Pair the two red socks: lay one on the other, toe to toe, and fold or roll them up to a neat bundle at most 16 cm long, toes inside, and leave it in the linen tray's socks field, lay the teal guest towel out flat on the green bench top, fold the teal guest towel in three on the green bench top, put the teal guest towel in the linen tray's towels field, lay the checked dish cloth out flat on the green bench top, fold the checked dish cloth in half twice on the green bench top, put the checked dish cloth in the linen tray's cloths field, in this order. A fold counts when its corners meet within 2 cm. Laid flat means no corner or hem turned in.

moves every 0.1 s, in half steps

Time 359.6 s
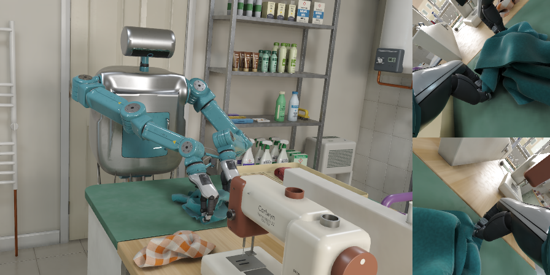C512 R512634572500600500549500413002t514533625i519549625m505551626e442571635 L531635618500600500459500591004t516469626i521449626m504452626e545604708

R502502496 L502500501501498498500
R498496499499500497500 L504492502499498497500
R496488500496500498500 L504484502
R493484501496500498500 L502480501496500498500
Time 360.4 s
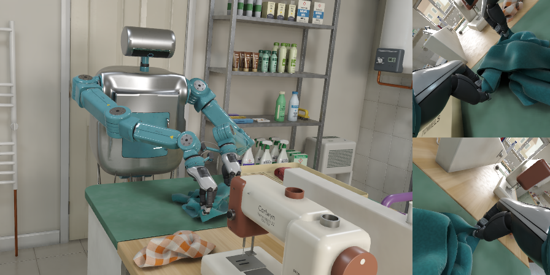C512 R511628572504600496549495413002t513533625i519549625m505552626e429573623 L533628619503600496459505591003t516469626i521449626m504452626e547602709

R485466504493496496500 L507466508493504496500
R480462504494496495500e453488464 L509464509493504496500m500507497
R473460505494496495500m500493496 L509460509491504496500
R468458507493496496500 L508458506491506496500
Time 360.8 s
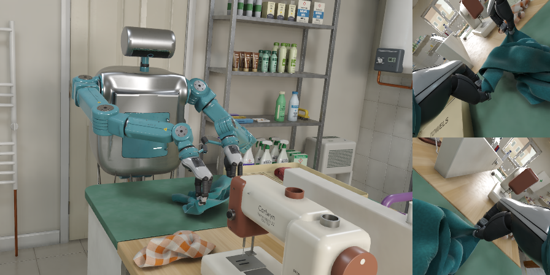C512 R507620573507599491551488415002t513533625i519549625m504552626e419571616 L534620621505599490462512592003t516469626i521449626m503452626e550600711

R466454510491498496500 L511454510493506496500t501477493i499513495
R469458509494498495500 L511458510492504498500
R481476506497498496500 L506474505
L501492503
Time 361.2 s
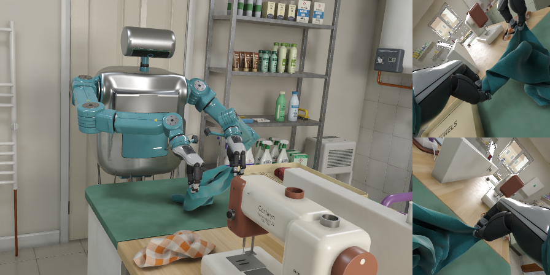C512 R501612575511598486552482417002t513533625i519549625m504552626e410569611 L536612622506599484465517592003t516469626i521449626m503452626e553598713

hold
hold
hold
hold
